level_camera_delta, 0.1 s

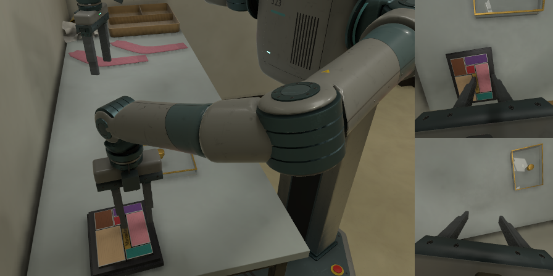R -322 450 1027, 1 100 0, -13 0 -99, 90. L -155 608 550, 0 100 0, 95 0 30, 46. Base. Camera 1465, 0 58 82, 100 0 0

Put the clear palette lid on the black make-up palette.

R500500500500500500500 L502483516500500500505 B500500500
